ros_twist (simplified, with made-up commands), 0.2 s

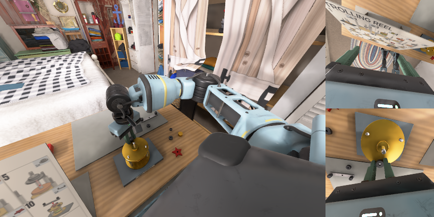R 479 -140 108, 1 0 -100, -29 96 0, 22. L 436 283 338, 0 0 -100, 0 -100 0, 110. Base. Head -42 39. Camera 178 -56 503, 58 -52 -63, -66 -75 0

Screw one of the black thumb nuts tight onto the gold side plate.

right_twist: {linear: {x: 0.002, y: -0.002, z: 0.000}, angular: {x: 0.00, y: 0.00, z: -1.98}}
right_gripper: {position: 0.014}
left_twist: {linear: {x: 0.000, y: 0.000, z: 0.000}, angular: {x: 0.00, y: 0.00, z: 0.00}}
left_gripper: {position: 0.110}
cmd_vel: {linear: {x: 0.000, y: 0.000}, angular: {z: 0.00}}
head: {pan: 0.00, tilt: 0.00}
